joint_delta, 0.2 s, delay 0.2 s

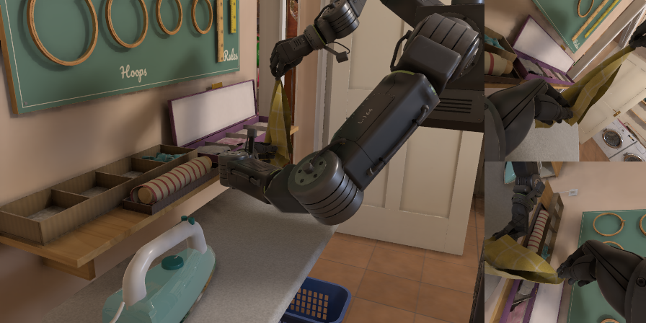R joints 129 18 -113 127 54 -64 50, 464 13 1249, 59 -34 -73, 51 86 2, 0, tips 12 39 105, 18 42 105, 5 40 106, -10 38 102, -24 40 92. L joints 25 43 -44 92 138 -48 -8, 451 68 1070, -46 -88 -9, -89 46 0, 0, tips 12 -36 105, 17 -44 106, 2 -39 105, -11 -38 102, -23 -40 92. Torso joints 869. Base. Camera -9 1013 1366, 48 -82 -30, -86 -50 0

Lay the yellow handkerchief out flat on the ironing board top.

R472525497503496480566500t503522490i498486494m499492496r500501500l500501500 L527583469595403604567501t503475489i499516493m502506497r500500500l500500500 B500500500
